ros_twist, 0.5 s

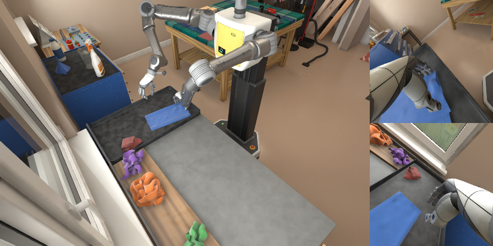R 604 -228 184, 0 0 -100, 100 0 0, 30, tips 15 28 134, 25 74 135, 7 74 135, -11 74 132. L 400 -142 42, 0 0 -100, 5 100 0, 84, tips 11 -3 134, 25 -102 136, 7 -104 135, -11 -103 131. Base. Camera 1026 860 1061, -37 -59 -72, -81 59 -7

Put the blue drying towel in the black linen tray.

right_twist: {linear: {x: 0.000, y: 0.000, z: 0.000}, angular: {x: 0.00, y: 0.00, z: 0.00}}
right_gripper: {position: 0.031}
right_thumb: {thumb_x: 0.000, thumb_y: 0.000, thumb_z: 0.000}
right_index: {index_x: 0.000, index_y: 0.000, index_z: 0.000}
right_middle: {middle_x: 0.000, middle_y: 0.000, middle_z: 0.000}
right_ring: {ring_x: 0.000, ring_y: 0.000, ring_z: 0.000}
left_twist: {linear: {x: -0.002, y: 0.001, z: -0.023}, angular: {x: 0.00, y: 0.00, z: 0.01}}
left_gripper: {position: 0.086}
left_thumb: {thumb_x: 0.000, thumb_y: 0.024, thumb_z: 0.000}
left_index: {index_x: 0.000, index_y: -0.009, index_z: -0.002}
left_middle: {middle_x: 0.000, middle_y: -0.003, middle_z: 0.000}
left_ring: {ring_x: 0.000, ring_y: 0.000, ring_z: 0.000}
cmd_vel: {linear: {x: 0.000, y: 0.000}, angular: {z: 0.000}}
